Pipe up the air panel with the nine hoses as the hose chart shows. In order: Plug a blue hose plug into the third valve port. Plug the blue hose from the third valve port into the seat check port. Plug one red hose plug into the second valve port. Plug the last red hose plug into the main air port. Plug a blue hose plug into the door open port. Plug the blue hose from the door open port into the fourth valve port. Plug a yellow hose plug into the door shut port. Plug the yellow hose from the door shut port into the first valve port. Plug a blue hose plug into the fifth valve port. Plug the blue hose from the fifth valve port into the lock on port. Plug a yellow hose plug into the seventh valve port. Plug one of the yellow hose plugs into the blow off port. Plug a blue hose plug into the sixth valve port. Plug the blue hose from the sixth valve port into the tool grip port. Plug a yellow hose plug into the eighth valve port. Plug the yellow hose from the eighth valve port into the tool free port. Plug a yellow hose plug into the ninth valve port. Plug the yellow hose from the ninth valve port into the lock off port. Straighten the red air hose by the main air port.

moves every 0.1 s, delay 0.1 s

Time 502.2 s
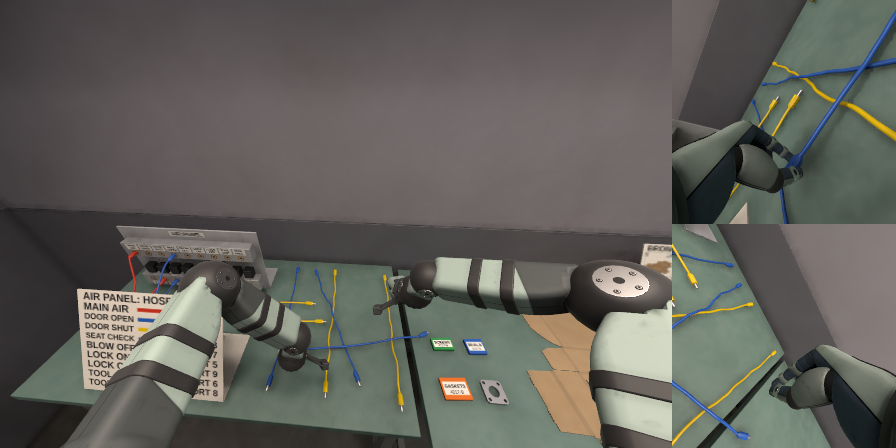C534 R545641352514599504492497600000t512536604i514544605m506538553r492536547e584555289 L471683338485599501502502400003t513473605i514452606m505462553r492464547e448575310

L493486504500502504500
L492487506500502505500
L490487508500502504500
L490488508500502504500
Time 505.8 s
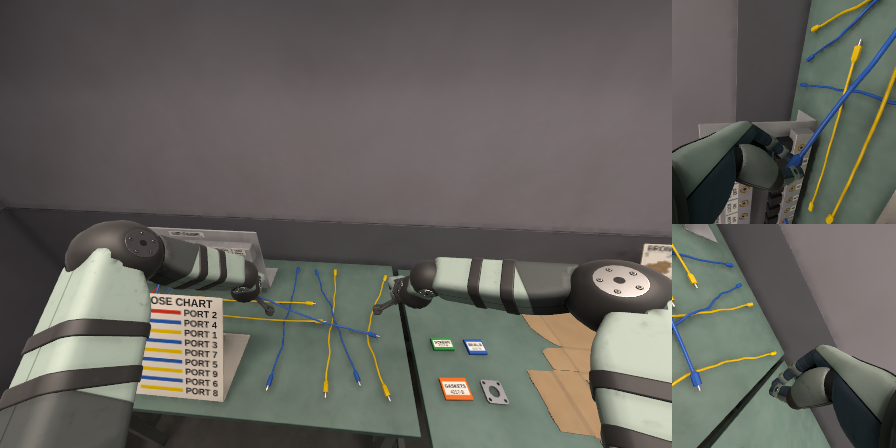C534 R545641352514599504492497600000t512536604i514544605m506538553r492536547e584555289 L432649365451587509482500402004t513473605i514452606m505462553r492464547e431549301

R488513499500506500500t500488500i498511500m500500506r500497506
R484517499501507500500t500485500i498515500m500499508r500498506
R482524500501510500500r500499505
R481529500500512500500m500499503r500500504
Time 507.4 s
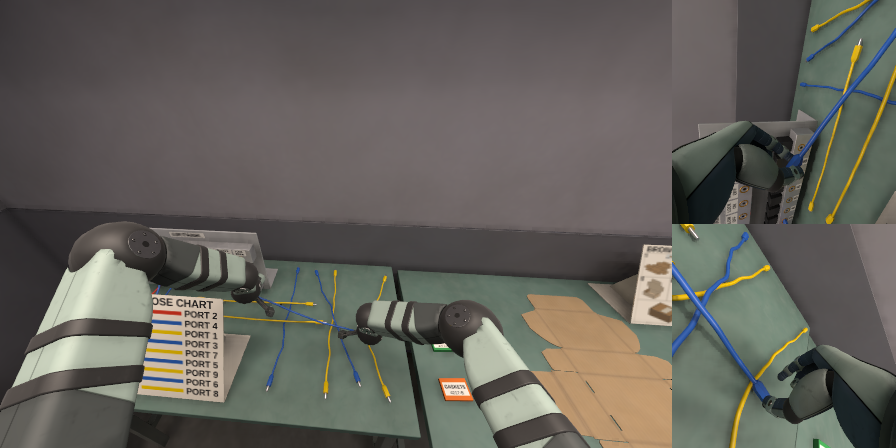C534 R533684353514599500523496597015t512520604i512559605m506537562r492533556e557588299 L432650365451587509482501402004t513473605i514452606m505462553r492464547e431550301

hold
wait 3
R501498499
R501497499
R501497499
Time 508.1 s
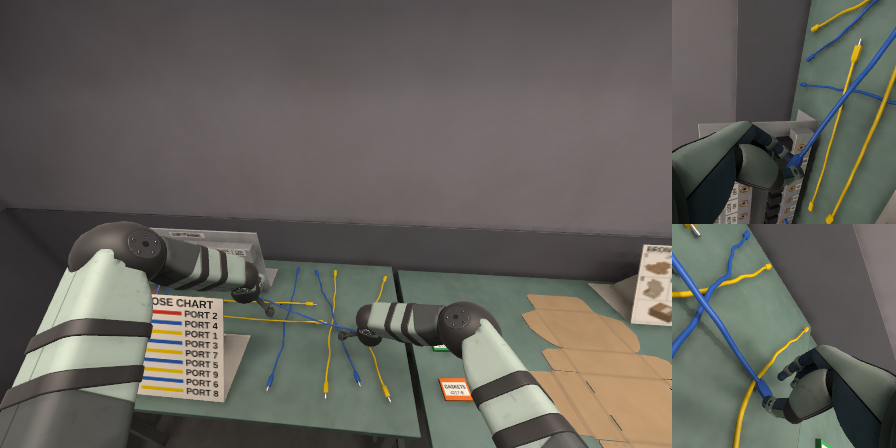C534 R533685353514599500523496597015t512520604i512559605m506537562r492533556e557588299 L432650365451587509482500402004t513473605i514452606m505462553r492464547e431550301

hold
hold
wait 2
R500500499
R500501499
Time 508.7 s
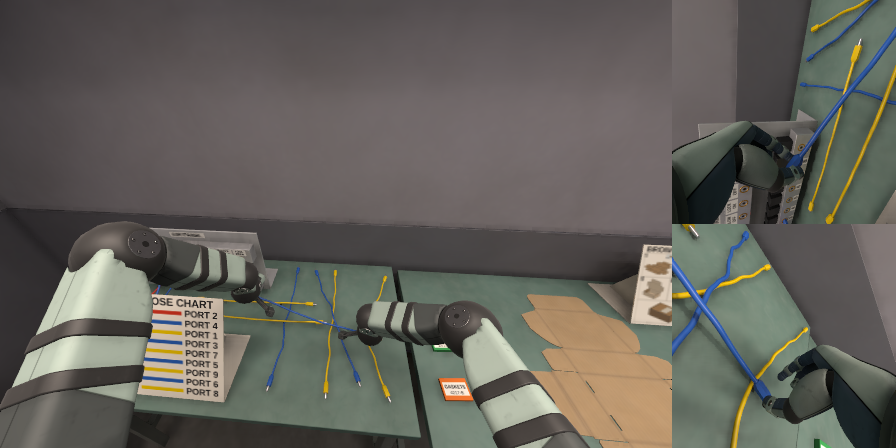C534 R533684353514599500523496597015t512520604i512559605m506537562r492533556e557588299 L432650365451587509482500402004t513473605i514452606m505462553r492464547e431550301

R500502499499499500500
R500502499
R500503499
R500504498500499501500
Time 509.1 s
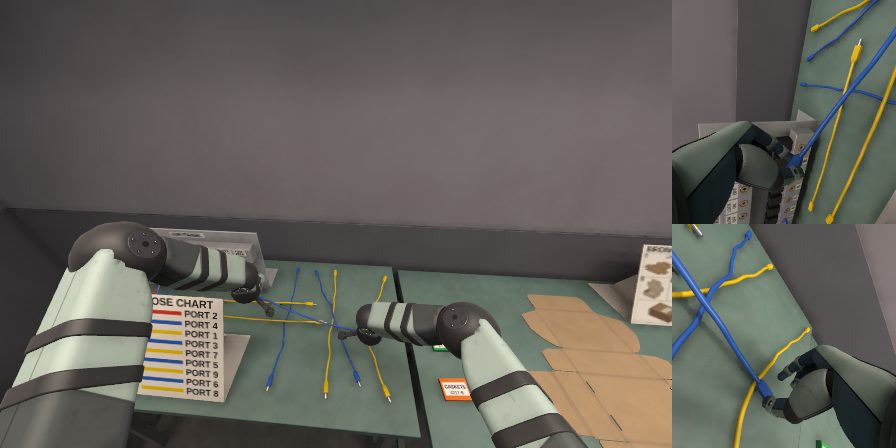C534 R533686353515599499523497597015t512520604i512559605m506537562r492533556e556589299 L432650365451587509482500402004t513473605i514452606m505462553r492464547e431550301

R500504498
R501503498499499500500
R500503499499498500500
R500504499
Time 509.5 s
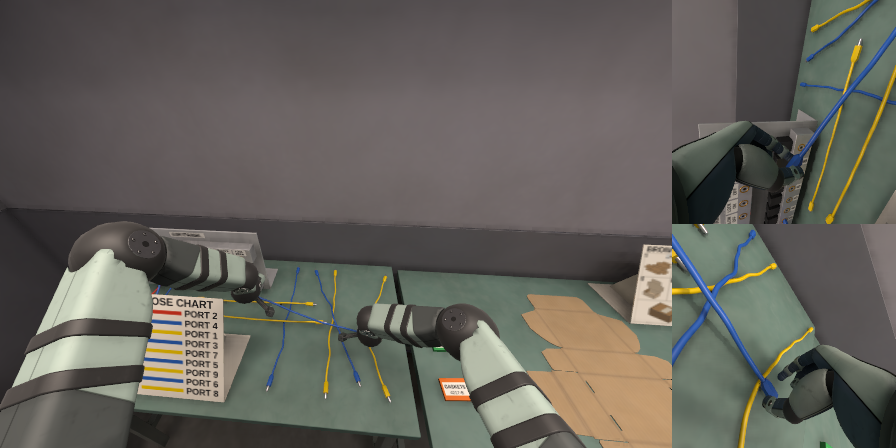C534 R532687353514599499521498598015t512520604i512559605m506537562r492533556e556590298 L432650365451587509482500402004t513473605i514452606m505462553r492464547e431550301

R501504499
R501504499
R501504499
R501503498
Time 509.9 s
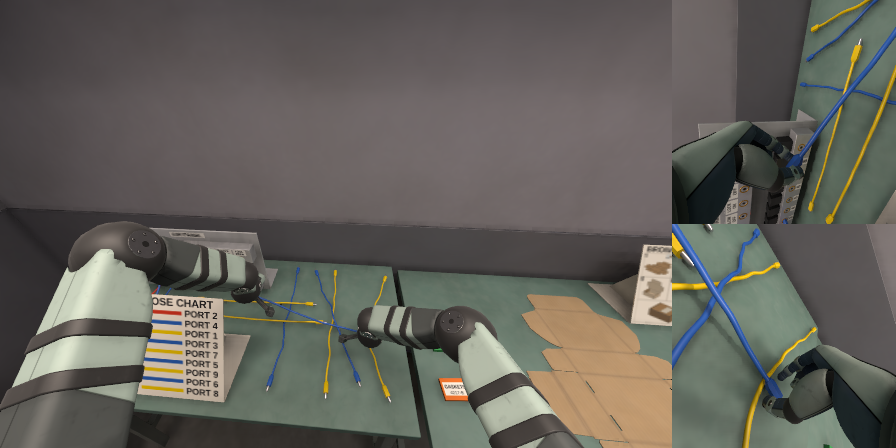C534 R533690353514599499520499598015t512520604i512559605m506537562r492533556e556592298 L432650365451587509482500402004t513473605i514452606m505462553r492464547e431550301

R500502498
R500502499
R501502499
R501499498
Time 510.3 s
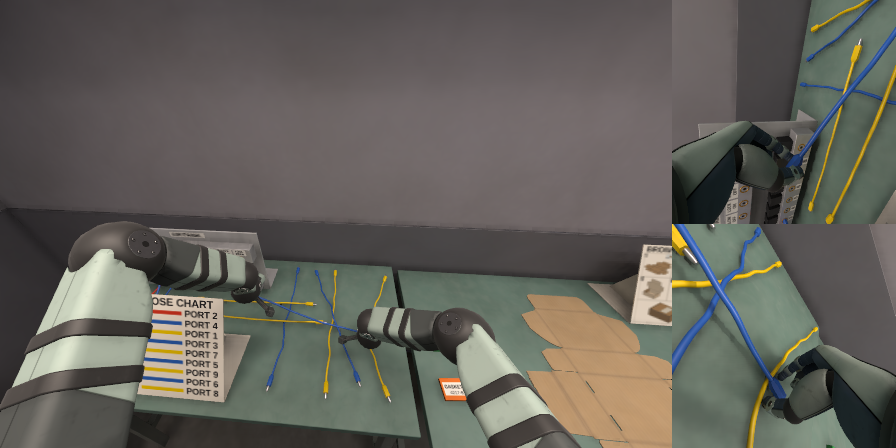C534 R532690353514599499520498598015t512520604i512559605m506537562r492533556e556592298 L432650365451587510482501402004t513473605i514452606m505462553r492464547e431550301

R501498498t501500501
hold
hold
hold
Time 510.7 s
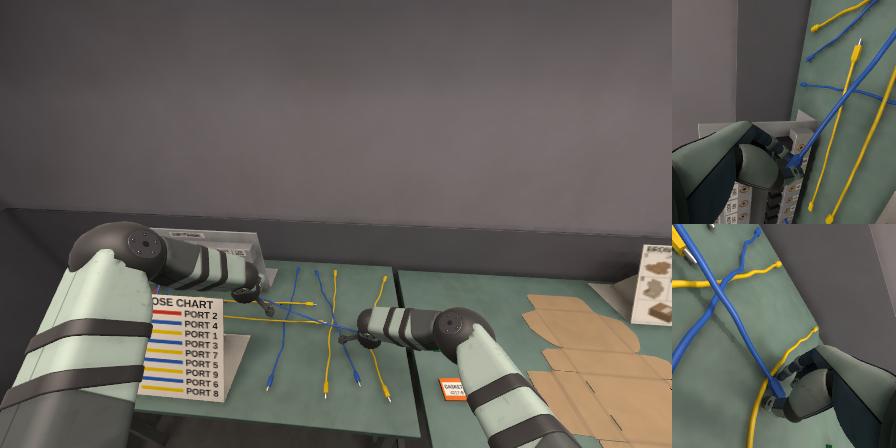C534 R532690353514599499520499598015t513520605i512559605m506537562r492533556e556592298 L432651365451587509482500402004t513473605i514452606m505462553r492464547e431550301

hold
hold
R501498499t500503499i500499500
Rt500506499i500495500
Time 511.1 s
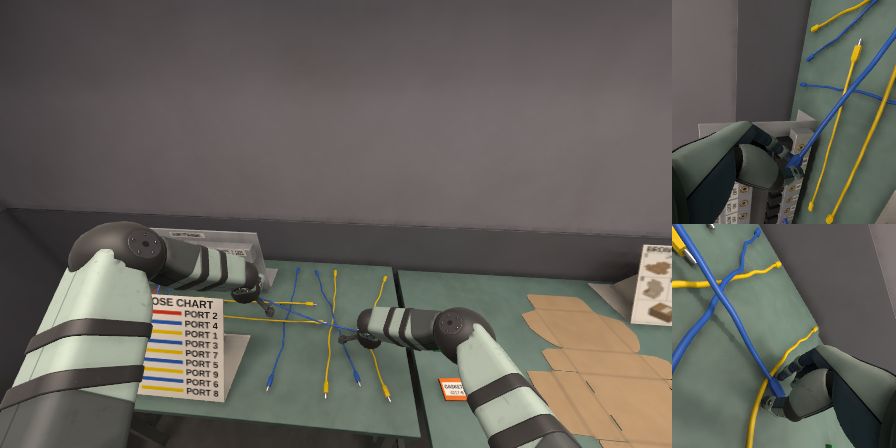C534 R532690353514599499520498598015t513520605i512559605m506537562r492533556e556592298 L432650365451587509482500402004t513473605i514452606m505462553r492464547e431550301

R501498499t500506500
Ri500495500
Rt500503500i501495500
Rt500504500i501495500
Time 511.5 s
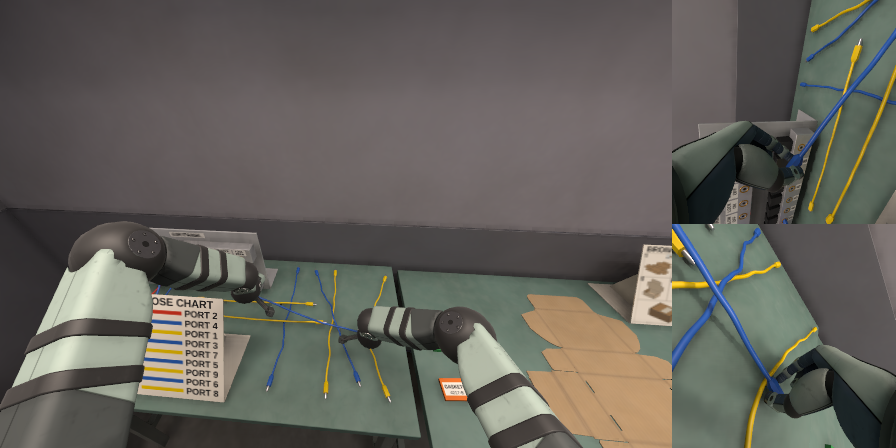C534 R532690353514599499520498598007t513526605i513554605m506537562r492533556e556592298 L432650365451587509482500402004t513473605i514452606m505462553r492464547e431550301

Rt500505500i501495500
Ri500495500
Rt500503499i500497499r500500499
Rt500507497i501493497m500500498r500500498
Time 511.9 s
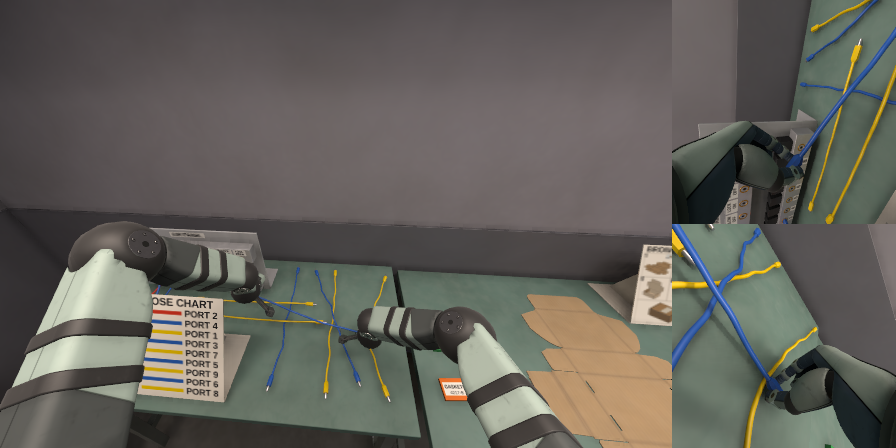C534 R532690353514599499520498598003t513528605i513551606m506537562r492533556e556592298 L432650365451587509482500402004t513473605i514452606m505462553r492464547e431550301

Rt501510496i502490496m500500497r500500497
hold
Rt501511497i502490497m500500497r500500497
Rm500500497
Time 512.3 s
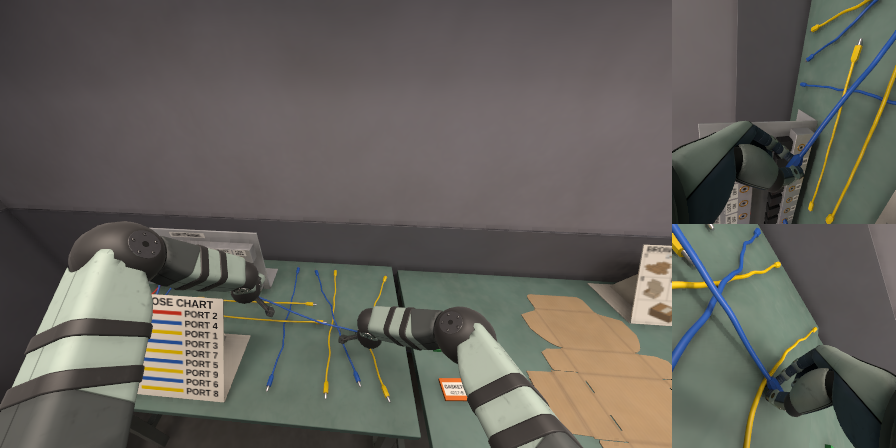C534 R532690353514599499520498598002t513528604i514550605m506537560r492533553e556592298 L432650365451587509482500402004t513473605i514452606m505462553r492464547e431550301

Rr500500498
Rm500500497r500500498
hold
Ri501489496m500500498r500500498
Rm500500498r500501498
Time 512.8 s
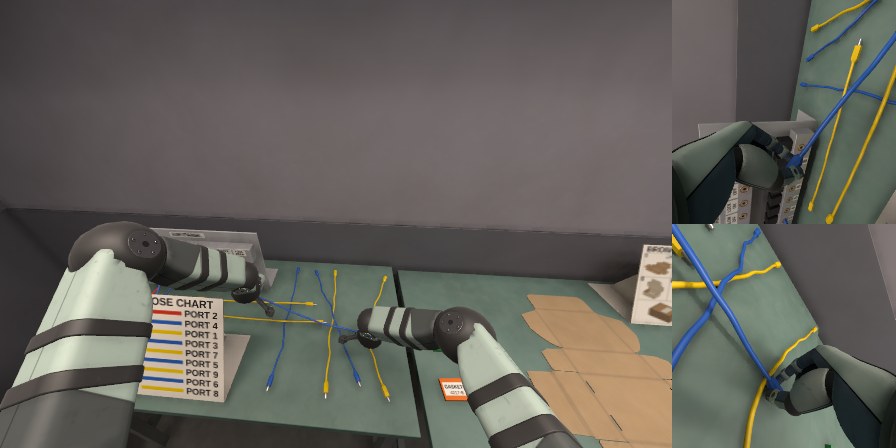C534 R532690353514599499520498598002t513529604i514550605m506537556r492533550e556592298 L432650365451587509482500402004t513473605i514452606m505462553r492464547e431550301

hold
hold
Rm500501498r500501499
hold
R501501499
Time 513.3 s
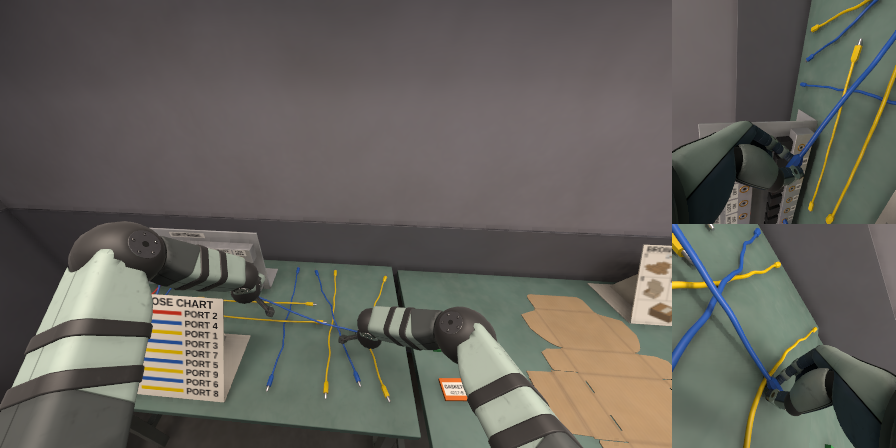C534 R532690353514599499520498598002t513529604i514550605m506538553r492535548e556592298 L432650365451587509482500402004t513473605i514452606m505462553r492464547e431550301

hold
Rr500501499
R501500498
hold
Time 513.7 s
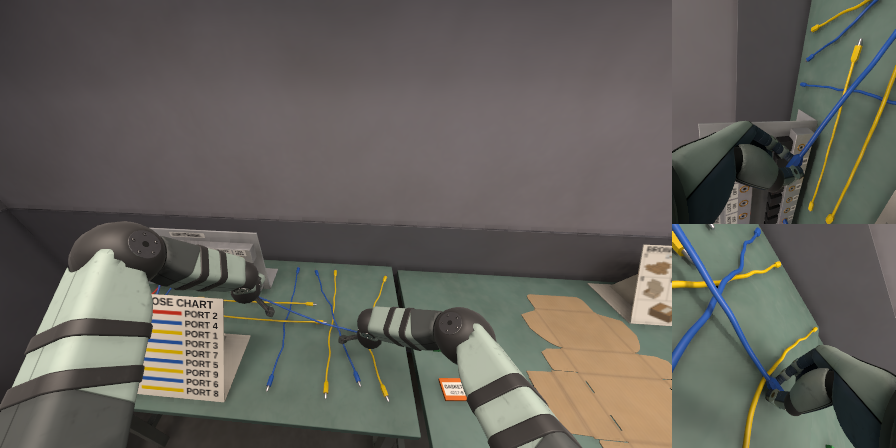C534 R533690353514599499520498598003t513529604i514550605m506538552r492536547e556592298 L432650365451587509482500402004t513473605i514452606m505462553r492464547e431550301

hold
hold
R501494499 L504495498
R501488499 L507491498
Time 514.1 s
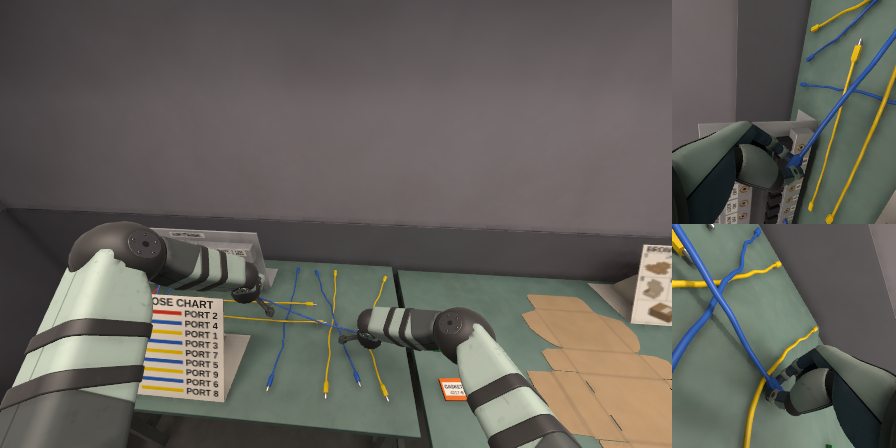C534 R533690353514599499520498598003t513529604i514550605m506538552r492536547e556592298 L432650365451587509482500402004t513473605i514452606m505462553r492464547e431550301

R501480499 L510487498
R501475498500499499500 L511485498500501500500
R502468498501495497500 L512481497501503500500
R502463497501492496500 L513477496501504500500
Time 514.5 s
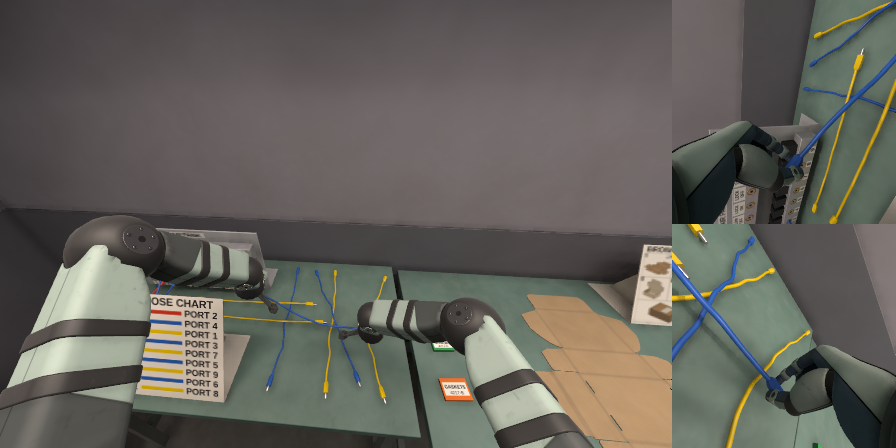C534 R533680353516599500517498598003t513529604i514550605m506538552r492536547e558583299 L436644365451587511480501402003t513473605i514452606m505462553r492464547e433545299

R503459496502490495500 L513475494501505500500
R504460494502490494500 L513474493500505500500
R505460492501490494500 L512474493500505499500
R506461492501491495500e514470494 L511473493501505499500
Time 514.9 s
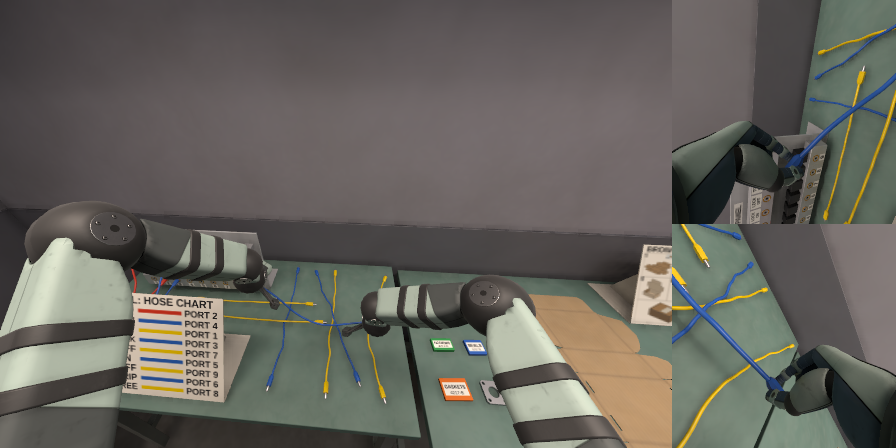C534 R534665352523597505504494600003t513529604i514550605m506538552r492536547e561572299 L441635363452587514474502403003t513473605i514452606m505462553r492464547e433540296

R507461492502491495500 L510473492501505500500
R507461492502490494500 L510473492501505500500
R507461491501490494500 L511474491500505500500
R507461491501491495500 L511474491500504499500
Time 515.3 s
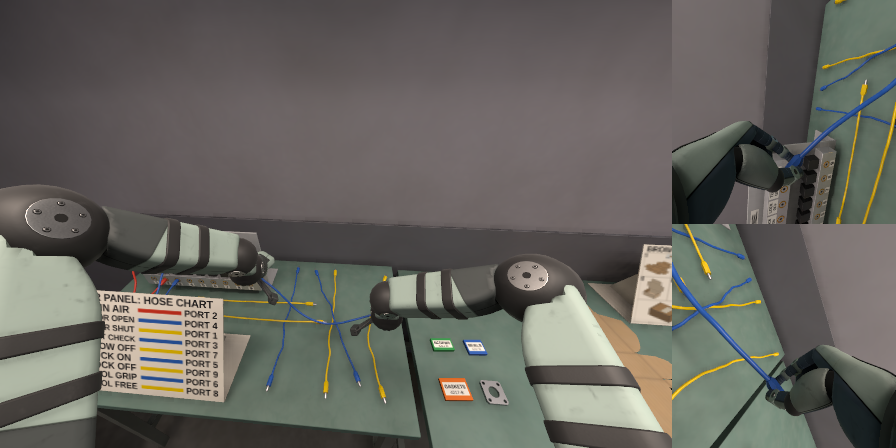C534 R537648349529595511489492599003t513529604i514550605m506538552r492536547e567558296 L445624361454587519467503406003t513473605i514452606m505462553r492464547e431532290

R507461491501492495500 L512475491501505499500
R508462491501492496500e516475485 L513476491501506500500e494490488
R508463490501493496500 L513477490501507500500
R508462490501493496500 L513477489501507500500
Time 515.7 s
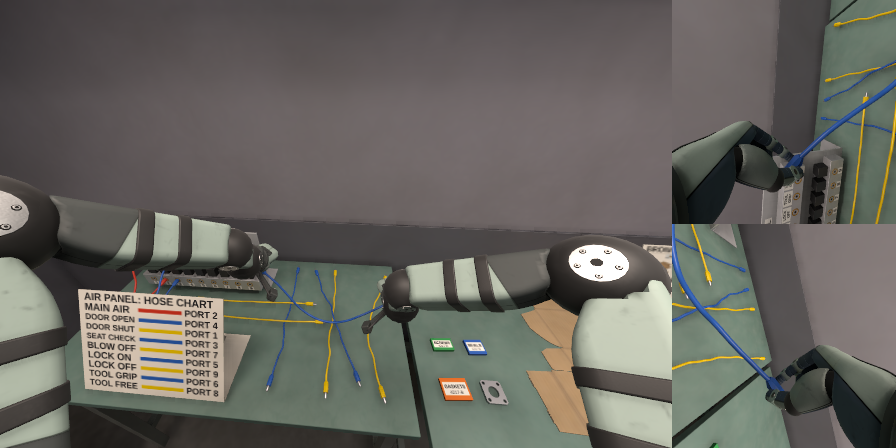C534 R540632346534593516477491597003t513529604i514550605m506538552r492536547e573546290 L450614358456587523459504409003t513473605i514452606m505462553r492464547e430526283

R508461490501493496500 L512478488501507500500
R509461490501494497500e518480479 L512478487501507499500
R510462489501494496500 L513478486501507499500
R510463489501493496500 L513478485501507499500
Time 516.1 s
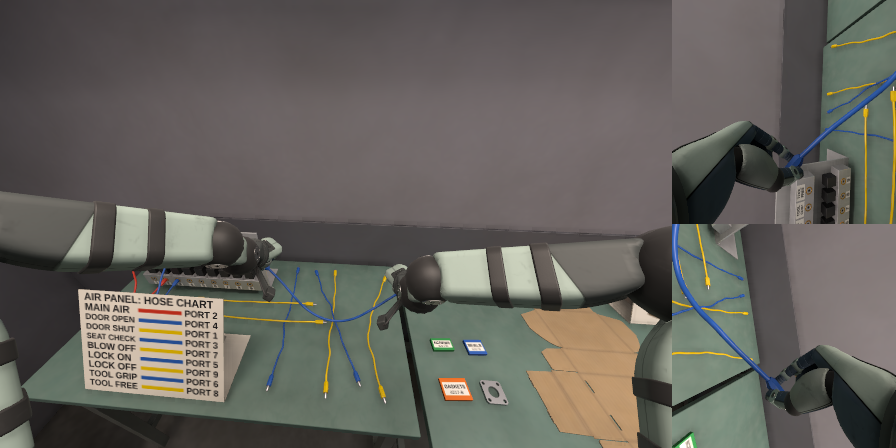C534 R544616342537590521467491594003t513529604i514550605m506538552r492536547e580535281 L456605353460587529450506414003t513473605i514452606m505462553r492464547e427521276

R510463488501493496500 L513478484501507500500
R510464488501493496500t502511497i501490497 L513479484501507500500
R509468489501494497500 L511482485501506500500
R508473491501495498500 L509485487501505499500
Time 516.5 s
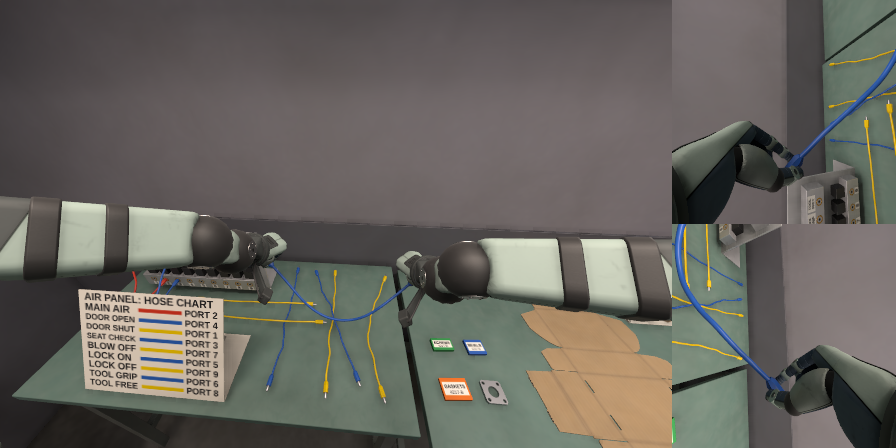C534 R548600338540588528456492589002t513529605i513550605m506538552r492536547e588527268 L462595347463586535441507420003t513473605i514452606m505462553r492464547e424517267

R506480494501497498500e511498488 L507489490500504499500
R504486496500498498500 L505493494500503500500
R502492498 L503496497500502500500
hold
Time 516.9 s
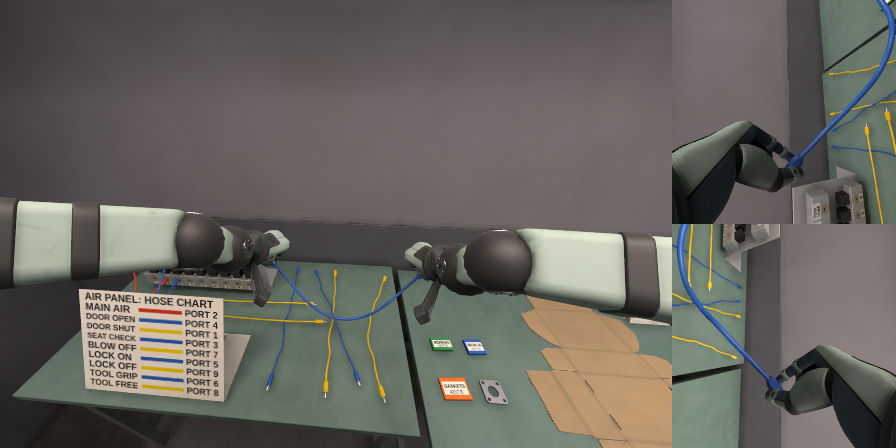C534 R550594336541586529453492588002t514529605i513550605m506538552r492536547e592526264 L464592344465586537437508423003t513473605i514452606m505462553r492464547e423516265

hold
hold
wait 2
L500501498
L500502498
